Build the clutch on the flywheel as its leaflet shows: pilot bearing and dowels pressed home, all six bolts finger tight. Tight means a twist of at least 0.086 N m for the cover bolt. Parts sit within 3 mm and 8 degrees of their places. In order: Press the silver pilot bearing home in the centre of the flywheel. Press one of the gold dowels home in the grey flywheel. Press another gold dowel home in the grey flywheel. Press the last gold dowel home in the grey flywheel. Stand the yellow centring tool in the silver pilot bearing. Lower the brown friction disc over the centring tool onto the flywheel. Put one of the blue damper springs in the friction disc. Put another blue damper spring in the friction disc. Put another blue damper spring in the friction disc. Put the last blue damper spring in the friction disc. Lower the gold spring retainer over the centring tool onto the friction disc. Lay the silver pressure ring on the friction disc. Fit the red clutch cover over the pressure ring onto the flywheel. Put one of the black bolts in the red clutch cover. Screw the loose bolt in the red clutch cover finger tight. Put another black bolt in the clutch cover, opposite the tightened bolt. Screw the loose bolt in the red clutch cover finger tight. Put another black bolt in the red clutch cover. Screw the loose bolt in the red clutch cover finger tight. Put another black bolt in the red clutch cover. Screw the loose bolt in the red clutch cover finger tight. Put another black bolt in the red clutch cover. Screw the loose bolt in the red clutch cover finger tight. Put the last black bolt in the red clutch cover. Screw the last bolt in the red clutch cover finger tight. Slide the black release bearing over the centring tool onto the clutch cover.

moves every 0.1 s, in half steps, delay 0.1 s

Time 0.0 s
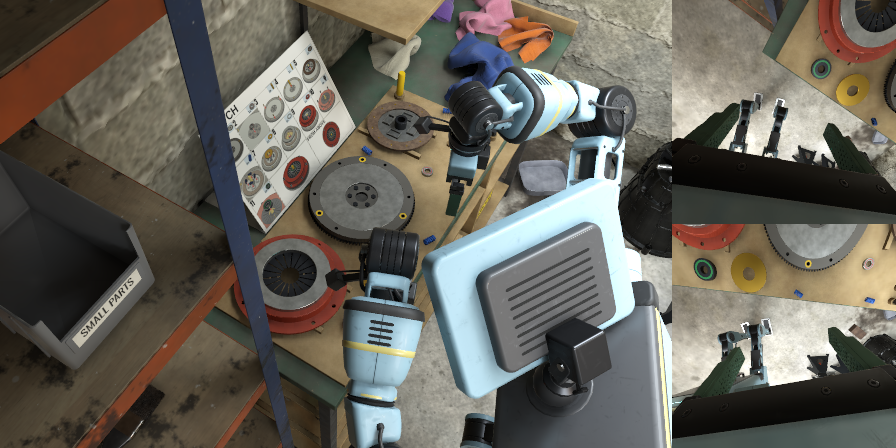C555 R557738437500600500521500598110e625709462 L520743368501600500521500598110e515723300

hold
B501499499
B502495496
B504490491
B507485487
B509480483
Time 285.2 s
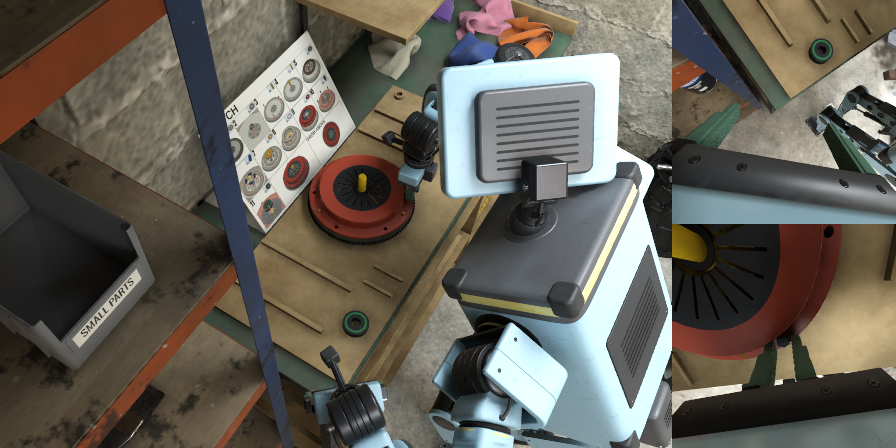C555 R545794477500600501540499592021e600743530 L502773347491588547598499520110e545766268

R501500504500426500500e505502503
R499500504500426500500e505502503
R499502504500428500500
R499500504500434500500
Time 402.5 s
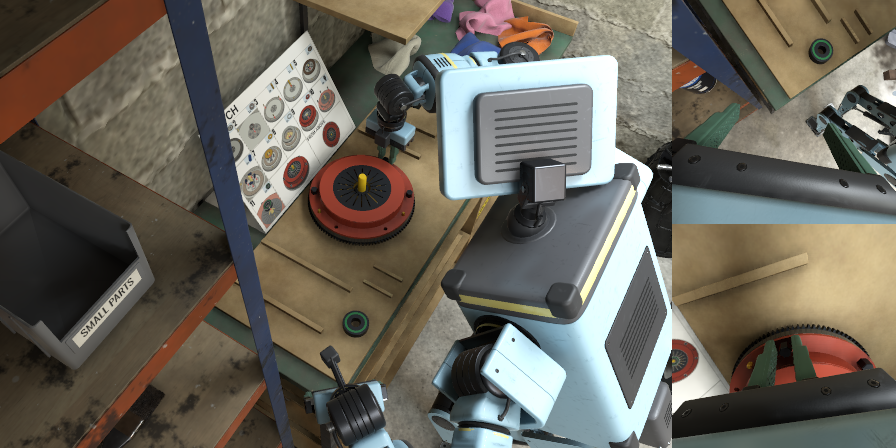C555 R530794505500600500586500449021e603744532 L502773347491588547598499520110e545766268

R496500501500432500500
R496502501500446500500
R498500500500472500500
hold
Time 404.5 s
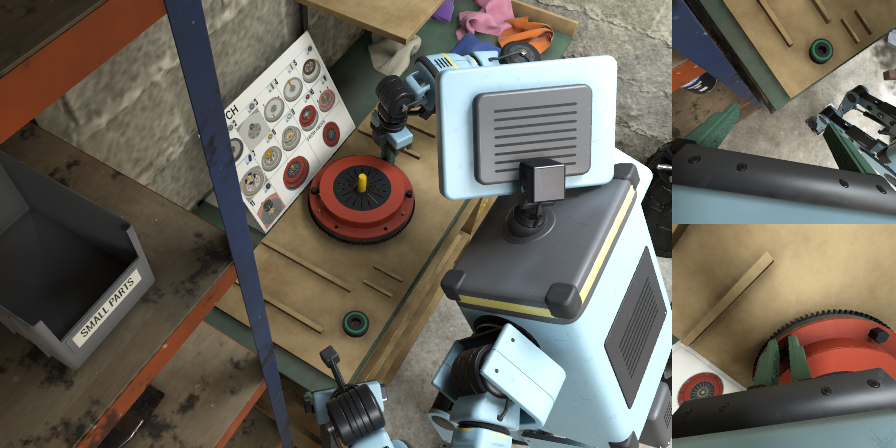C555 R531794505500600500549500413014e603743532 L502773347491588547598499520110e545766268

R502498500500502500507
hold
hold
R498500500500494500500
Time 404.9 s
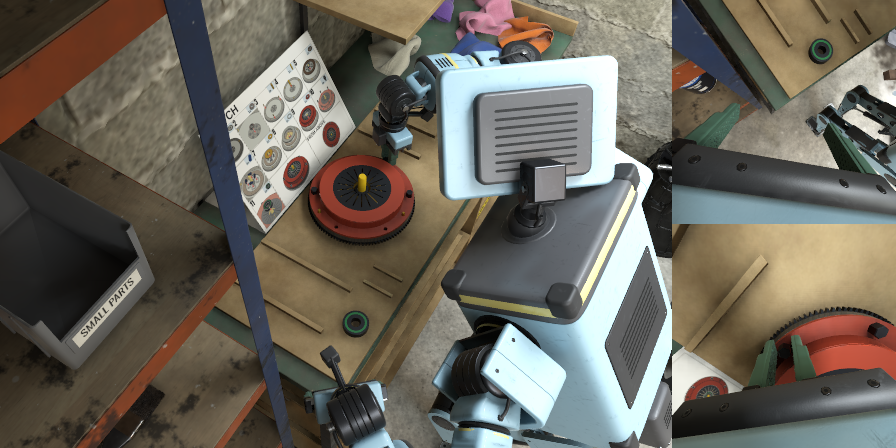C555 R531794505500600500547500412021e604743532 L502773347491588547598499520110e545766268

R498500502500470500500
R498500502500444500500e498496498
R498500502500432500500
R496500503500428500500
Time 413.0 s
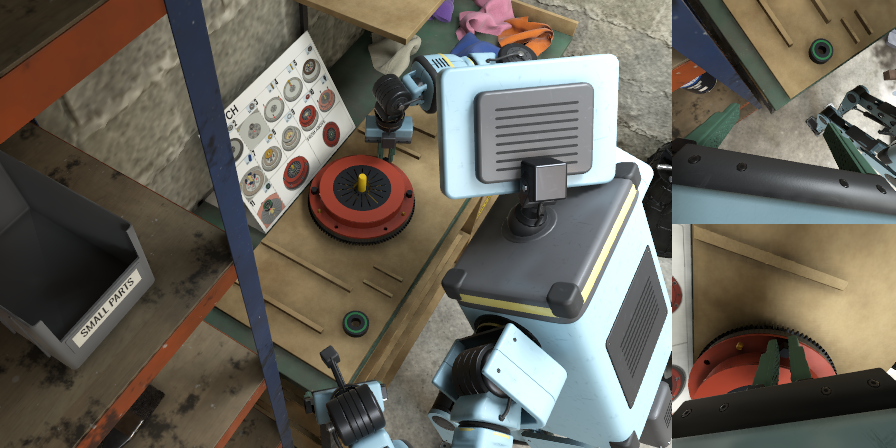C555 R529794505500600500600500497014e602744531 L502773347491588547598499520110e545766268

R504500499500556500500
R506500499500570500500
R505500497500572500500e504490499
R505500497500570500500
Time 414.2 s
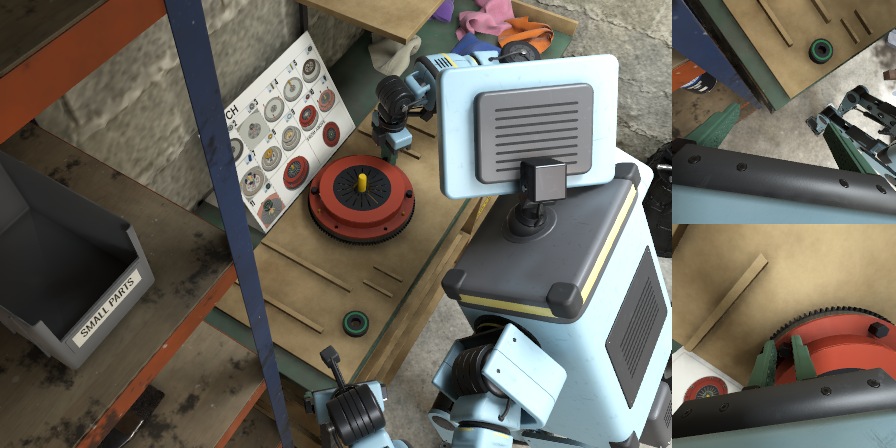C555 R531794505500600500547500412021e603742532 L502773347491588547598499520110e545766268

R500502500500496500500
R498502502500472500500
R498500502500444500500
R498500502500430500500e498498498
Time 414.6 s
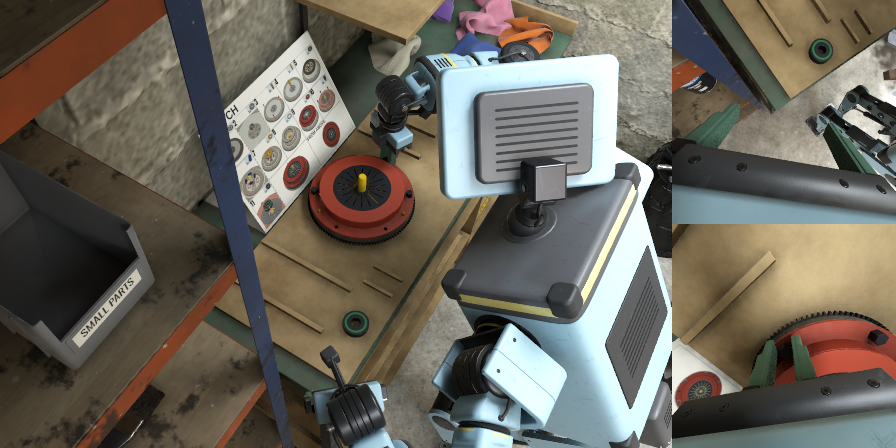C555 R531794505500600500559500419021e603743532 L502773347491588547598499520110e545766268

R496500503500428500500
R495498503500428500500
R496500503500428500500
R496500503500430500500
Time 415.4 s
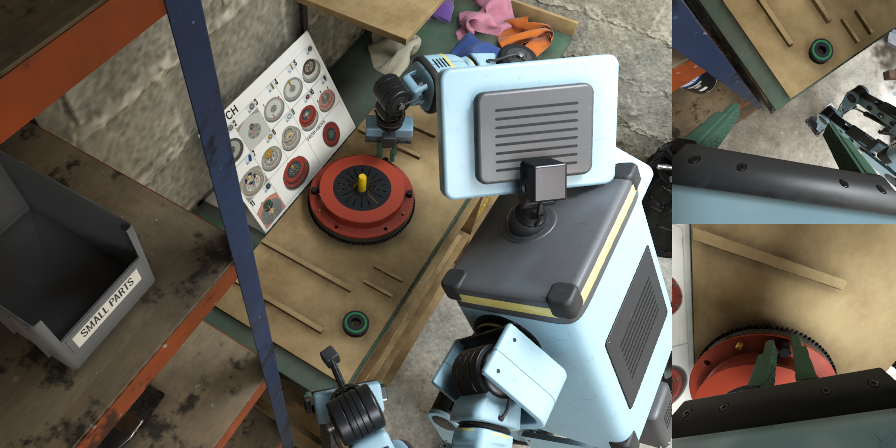C555 R529794505500600500600500497021e602745532 L502773347491588547598499520110e545766268

hold
R500500500500500500479
R500500500
hold
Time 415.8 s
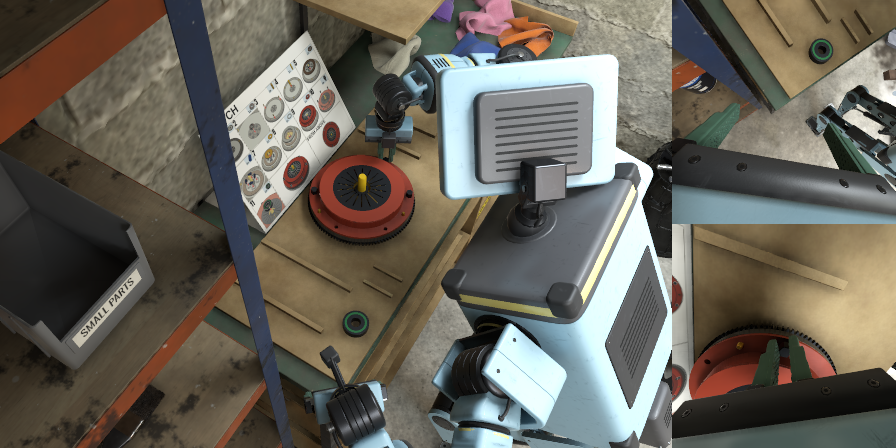C555 R529794505500600500600500497014e602745532 L502773347491588547598499520110e545766268

hold
R502500500500516500500
R504500499500544500500e502490498
R504500499500564500500
R506500499500570500500
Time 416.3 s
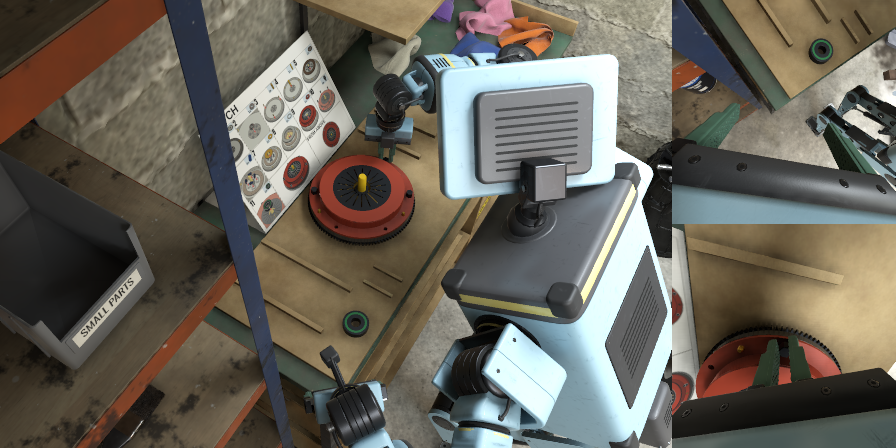C555 R529794505500600500598500482014e602744532 L502773347491588547598499520110e545766268

R505500497500572500500
R504500497500572500500
R504500497500570500500
R504500497500568500500e504488499
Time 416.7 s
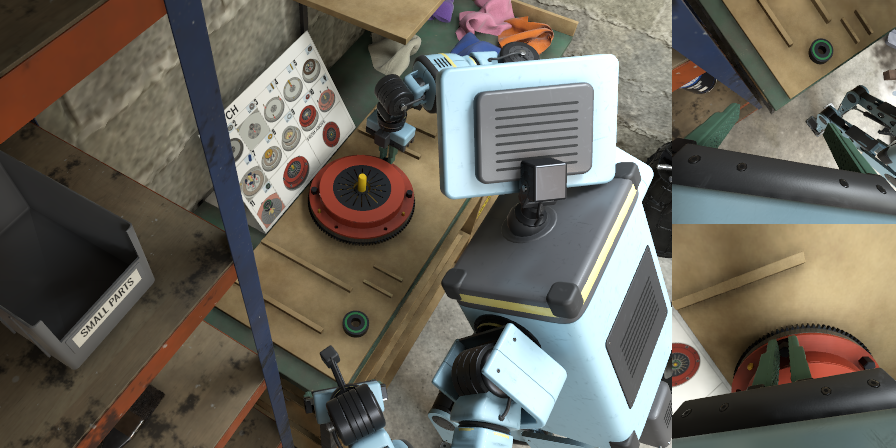C555 R530794505500600500576500435014e603743532 L502773347491588547598499520110e545766268

R504500497500552500500
R502500498500526500500
hold
hold
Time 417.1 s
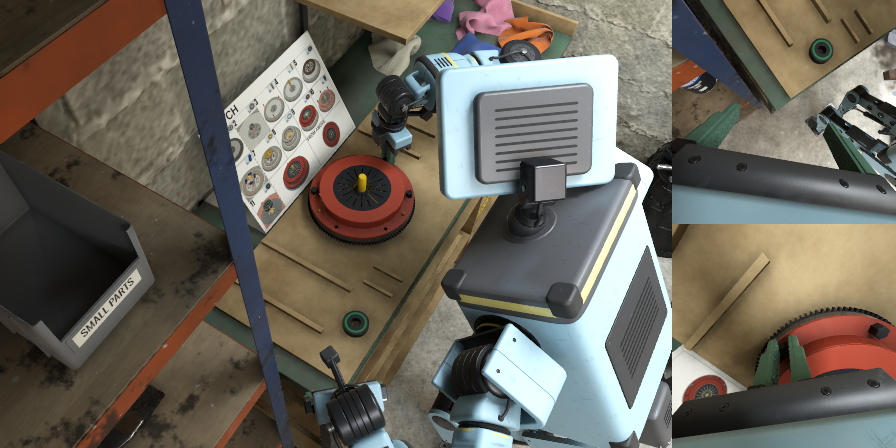C555 R531794505500600500548500412014e603742532 L502773347491588547598499520110e545766268

R500500500500500500515
R500500500500500500507
R500500500500496500500
R498500502500470500500
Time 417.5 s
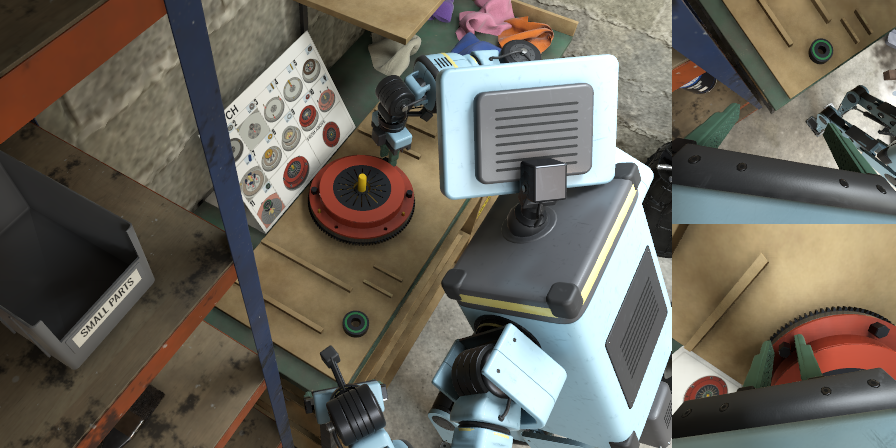C555 R531794505500600500547500412025e603742532 L502773347491588547598499520110e545766268

R498500502500444500500
R496498503500432500500
R496498503500430500500
R496500503500428500500
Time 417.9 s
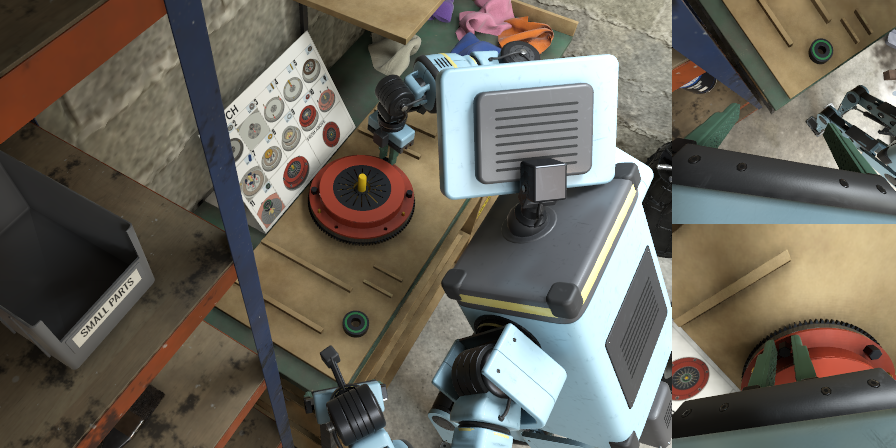C555 R530794505500600500574500433021e603743532 L502773347491588547598499520110e545766268

R496502503500428500500
R496500501500430500500e495498497
R496500501500436500500
R498500500500460500500
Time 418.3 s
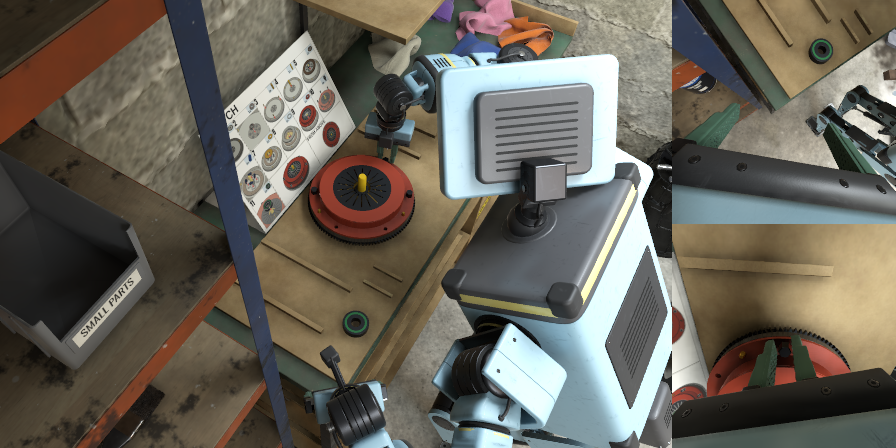C555 R530794505500600500598500479021e602744532 L502773347491588547598499520110e545766268

hold
R500500500500498500500
hold
R500500500500500500479
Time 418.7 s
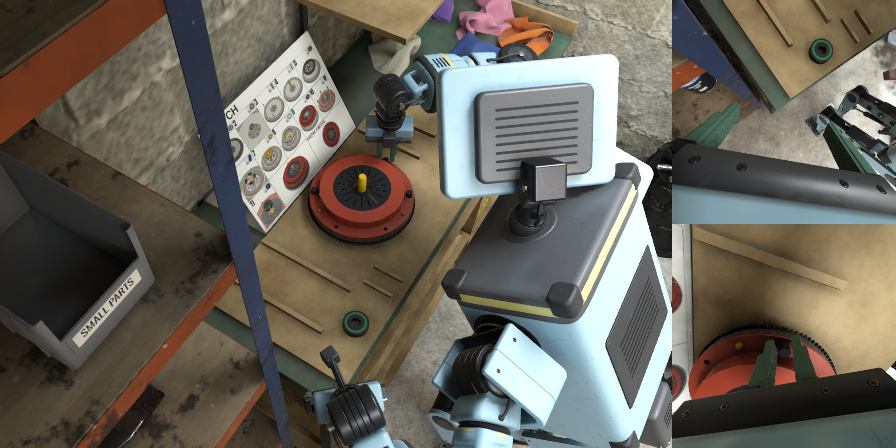C555 R529794505500600500600500497021e602744532 L502773347491588547598499520110e545766268

hold
hold
hold
R502500500500516500500
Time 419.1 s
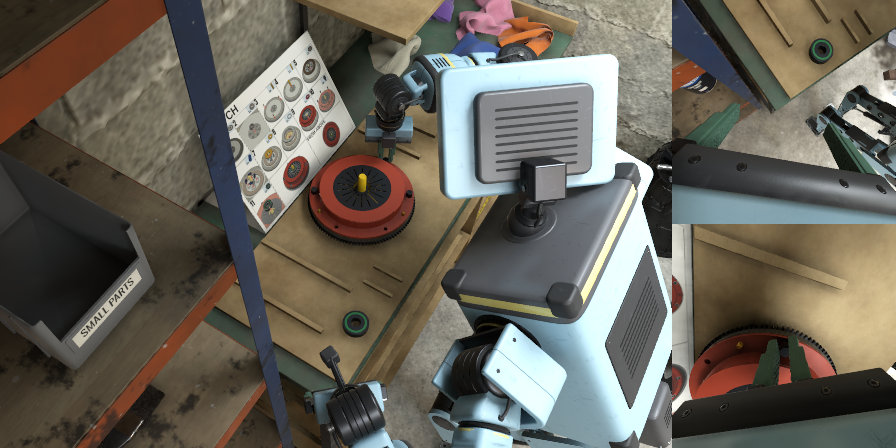C555 R529794505500600500600500497014e602744532 L502773347491588547598499520110e545766268

R504500499500544500500
R504502499500564500500
R506500499500570498500
R506500499500572500500e502492500
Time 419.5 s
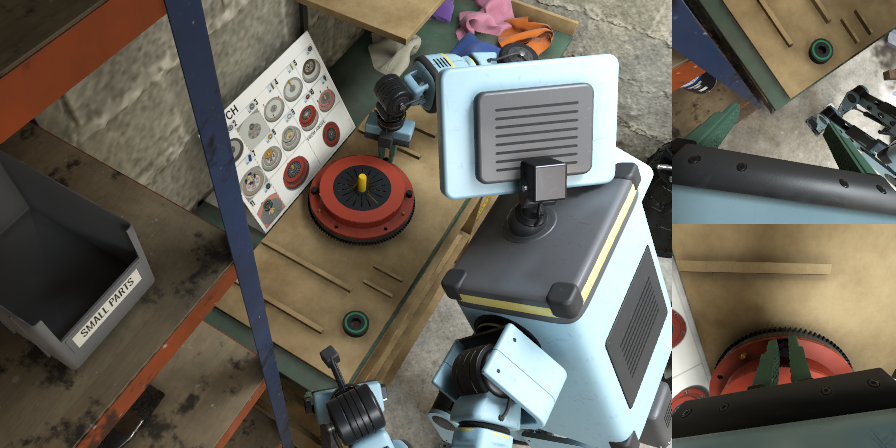C555 R530794505500600500593500464014e603744532 L502773347491588547598499520110e545766268

R505500497500572500500e504488499
R504500497500570500500
R504500497500570498500
R502500498500554500500
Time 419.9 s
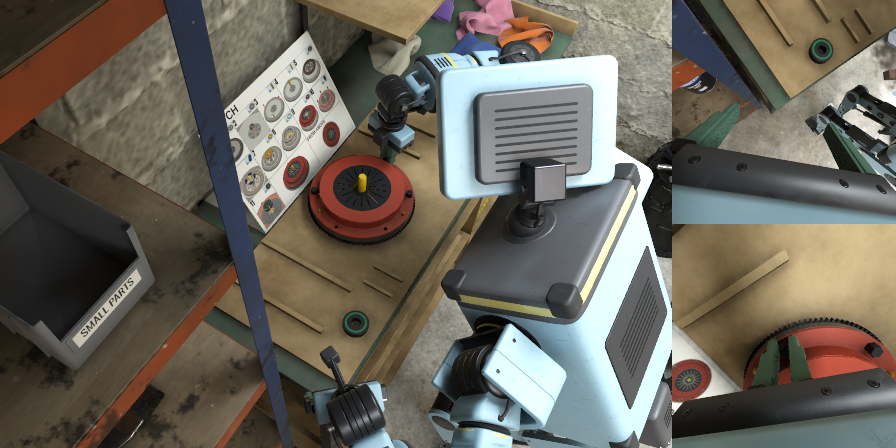C555 R531794505500600500562500422014e603742532 L502773347491588547598499520110e545767269

R502500500500526500500
R500500500500506500514
R500500500500500500507
hold
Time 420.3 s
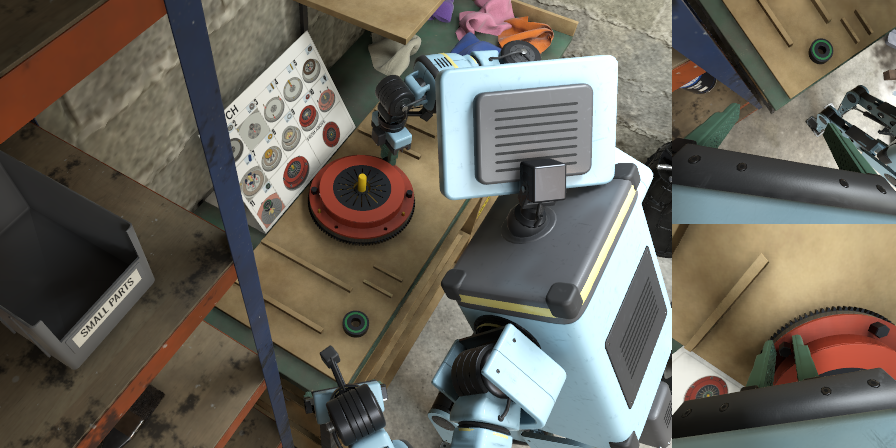C555 R531794505500600500547500412027e603742532 L502773347491588547598499520110e545767269

hold
R500500500500484500500
R498500502500456500500
R496500503500436500500
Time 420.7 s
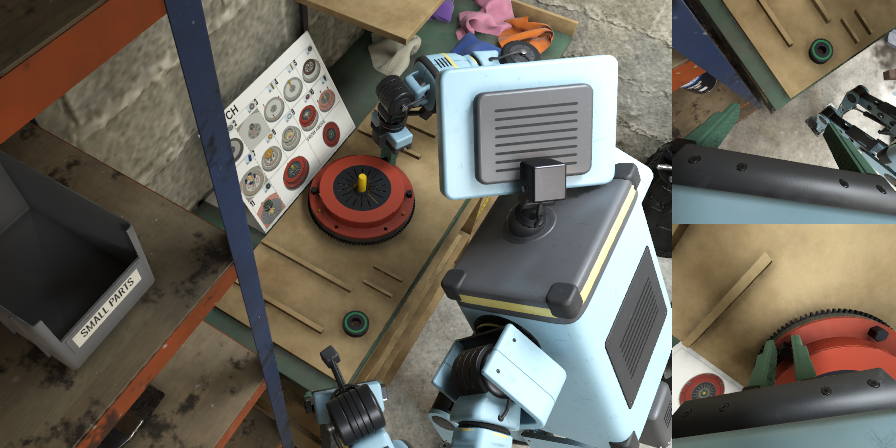C555 R531794505500600500555500416021e603742532 L502773347491588547598499520110e545766269

R496500503500430500500
R496502503500428500500e498500498
R496502503500428500500e498496498
R496500501500430500500
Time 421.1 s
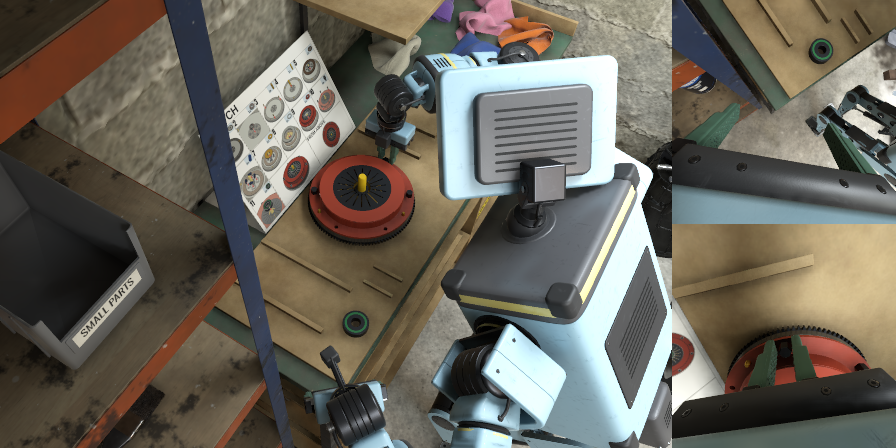C555 R530794505500600500589500455021e603743532 L502773347491588547598499520110e545767269

R496500501500432500500
R496502501500446500500
R498500500
R500498500500494500500
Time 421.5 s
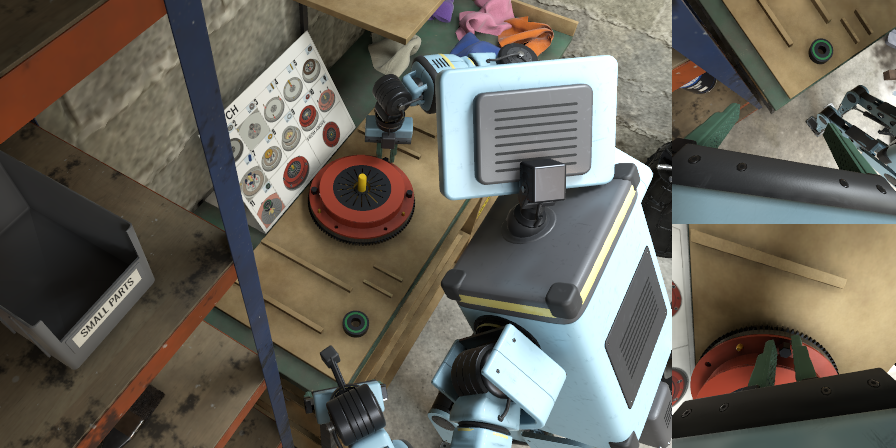C555 R529795505500600500600500496021e602744531 L502773347491588547598499520110e545767269

hold
hold
R500500500500500500479
hold
R500500500
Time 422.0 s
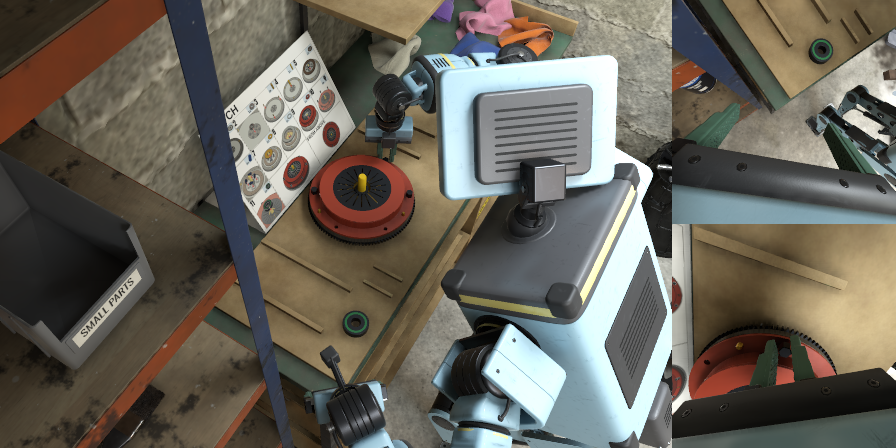C555 R529794505500600500600500497014e602744531 L502773347491588547598499520110e545767269

hold
R500500500500506500500
R502500500500530500500
R504500499500556500500
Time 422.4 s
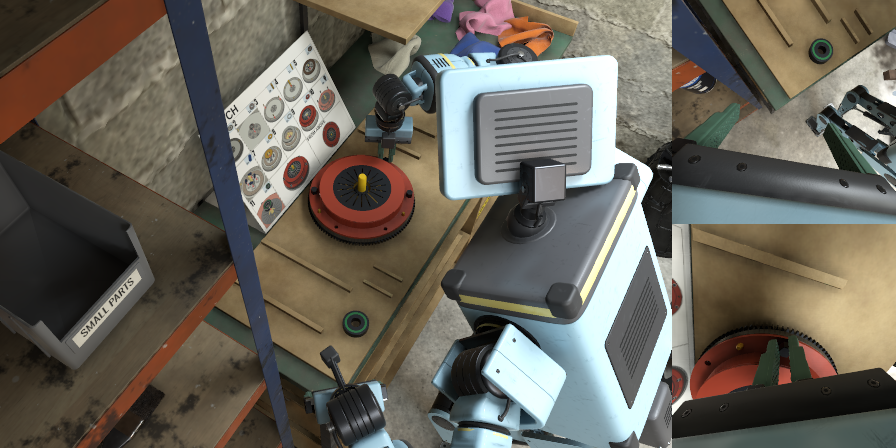C555 R529794505500600500600500493014e602744531 L502773347491588547598499520110e545767269

R504500499500568500500
R504500499500570500500
R504500497500572500500e502490500
R504500497500572500500e504488499
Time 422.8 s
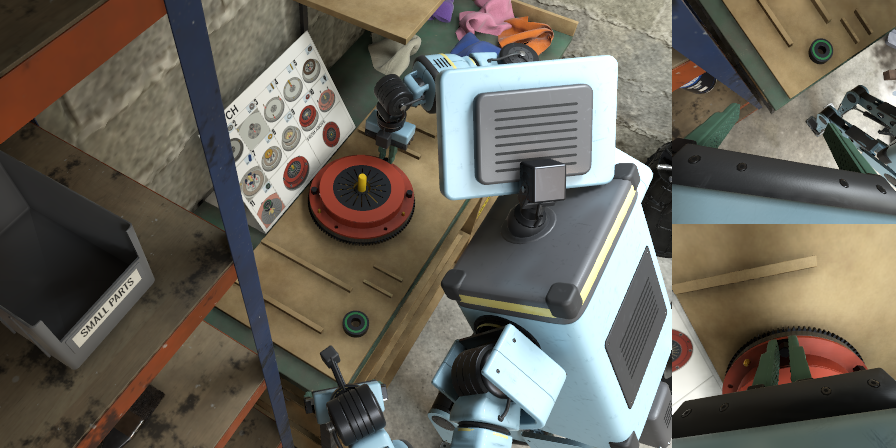C555 R530794505500600500584500446014e603744532 L502773347491588547598499520110e545767269

R503500495500570500500e502492500
R503500495500564500500e502494500
R502500498500540500500e500498500
R502500498500514500514
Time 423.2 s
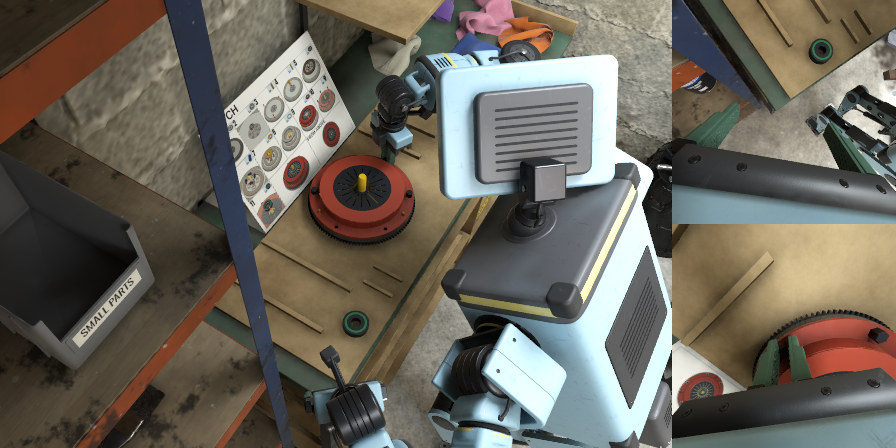C555 R531794505500600500549500413014e603742532 L502773347491588547598499520110e545766269

R500500500500502500507
R500500500
hold
R500500500500494500500
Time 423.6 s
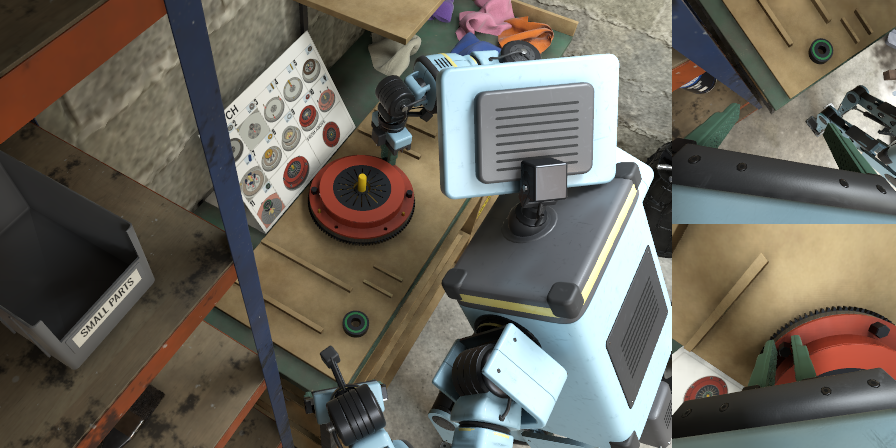C555 R531794505500600500547500412021e603742532 L502773347491588547598499520110e545766268

R498500502500470500500
R498500502500444500500
R498500502500432500500
R497500505500430500500
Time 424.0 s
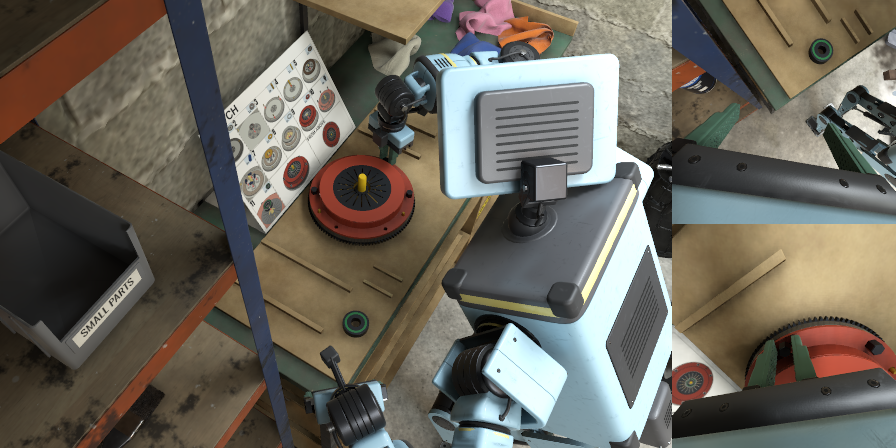C555 R531794505500600500569500428021e603743532 L502773347491588547598499520110e545766268

R496500503500428500500e495500497
R496500501500428500500e496498499
R496500501500430500500e495500497
R496500501500436500500
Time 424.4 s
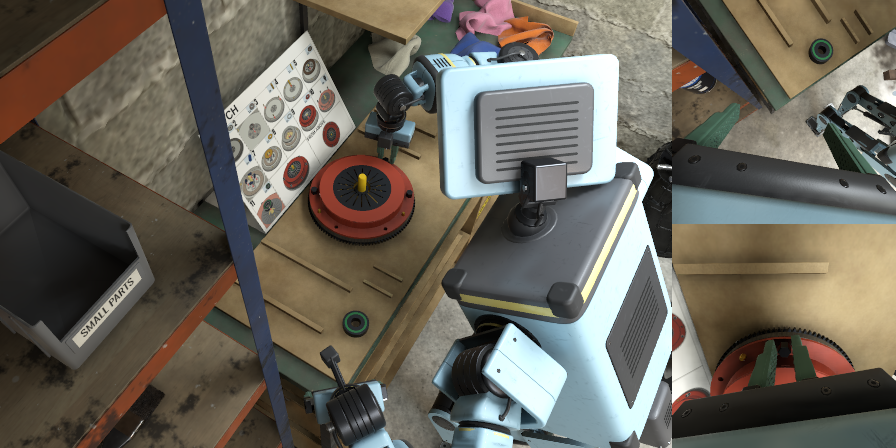C555 R530794505500600500596500473021e603744532 L502773347491588547598499520110e545766268

R496500501500462500500
R498498500500486500500
hold
hold
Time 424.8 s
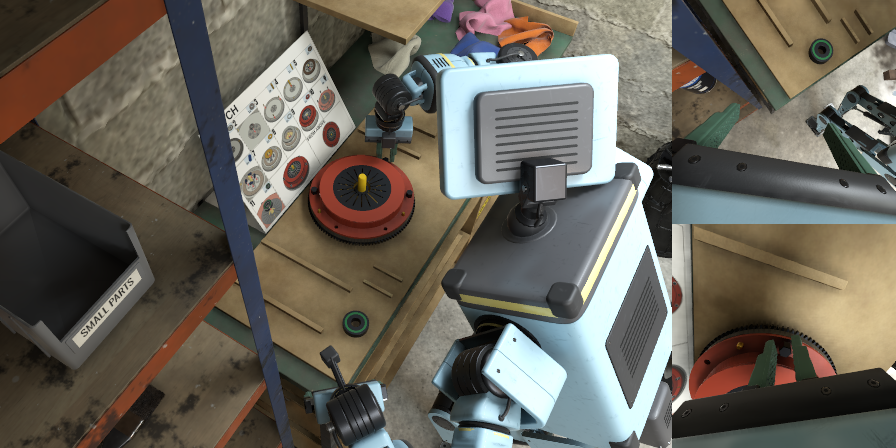C555 R529794505500600500600500497021e602744531 L502773347491588547598499520110e545766268

R500502498500500500479
hold
R500500500
hold
R500500500500506500500
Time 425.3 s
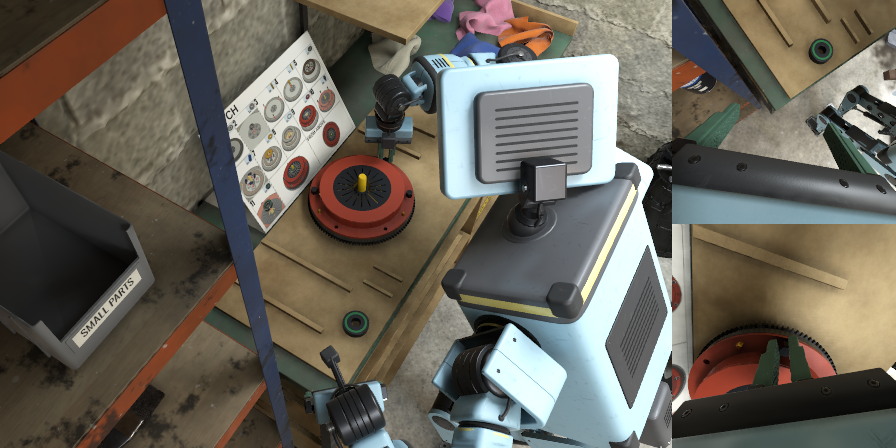C555 R529794505500600500600500497014e602744531 L502773347491588547598499520110e545766268

R502500500500530500500
R504500501500556500500
R504500501500568500500
R504498501500570500500
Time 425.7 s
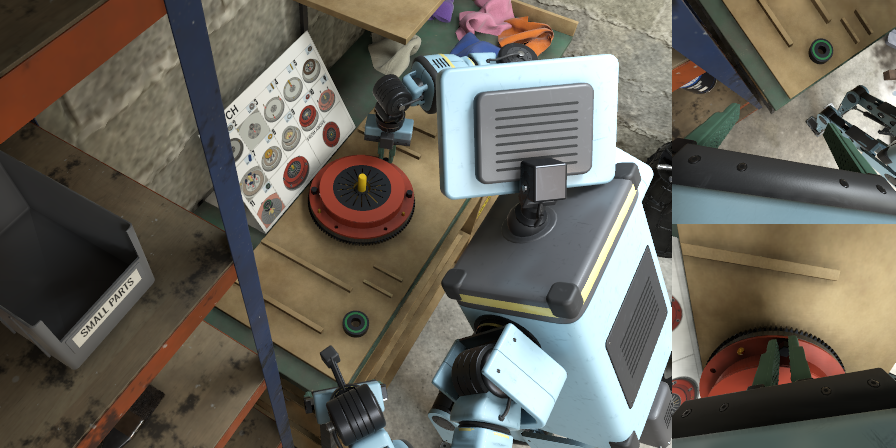C555 R530794505500600500597500476014e602744532 L502773347491588547598499520110e545766268

R506498499500572500500e504490499
R506498499500572500500e504486499
R505500497500572500500
R505500497500564500500
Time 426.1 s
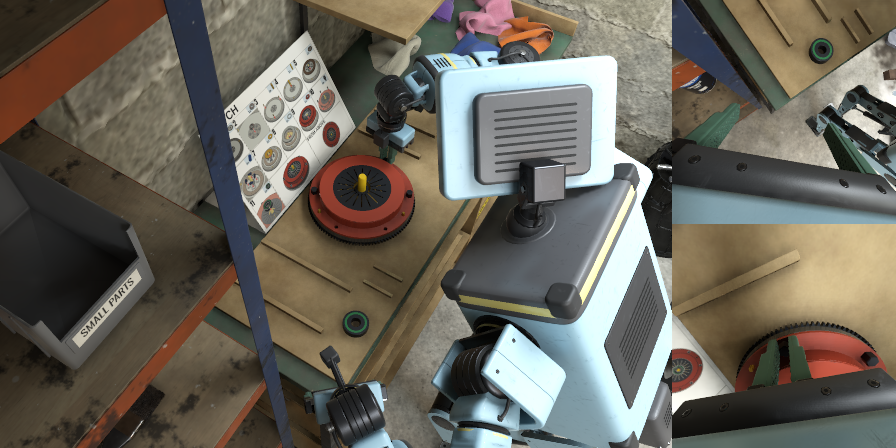C555 R530794505500600500572500430014e603743532 L502773347491588547598499520110e545767269

R504500497500540500500
hold
hold
hold
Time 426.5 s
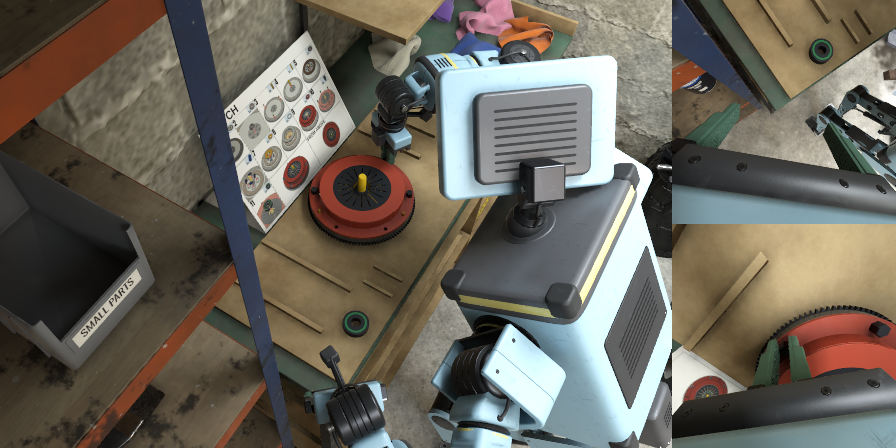C555 R531795505500600500547500412014e603742532 L502773347491588547598499520110e545767269

R502498500500498500514
R502498500500498500507
hold
hold
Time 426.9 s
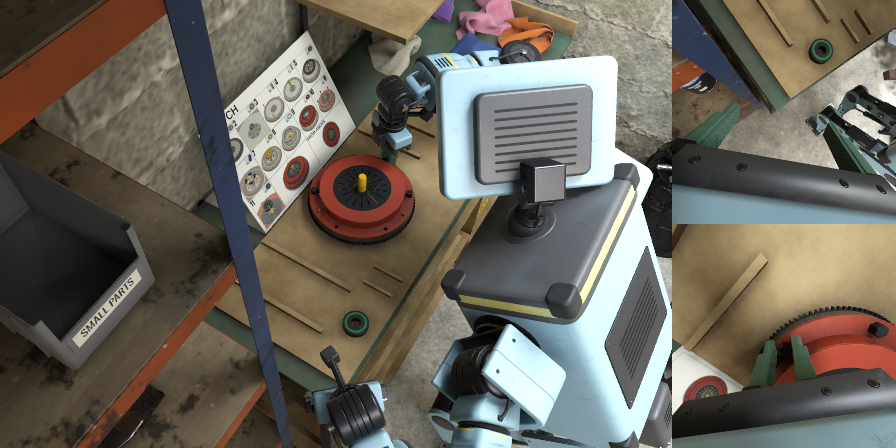C555 R531794504500600500547500412021e603742532 L502773347491588547598499520110e545767269

R500502502500484500500
R498500502500458500500
R498500502500436500500
R496500503500428500500
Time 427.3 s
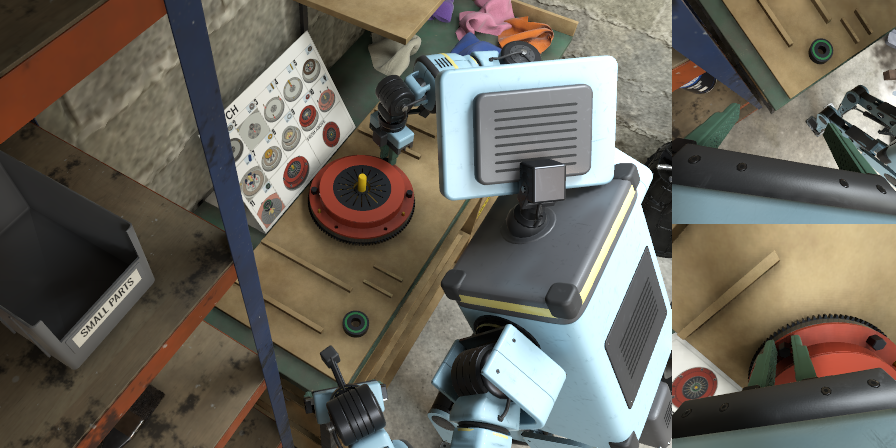C555 R531794505500600500564500423021e603743532 L502773347491588547598499520110e545767269

R496502503500428500500
R496500503500430500500e493498497
R495498503502430500500
R494500501500430500500
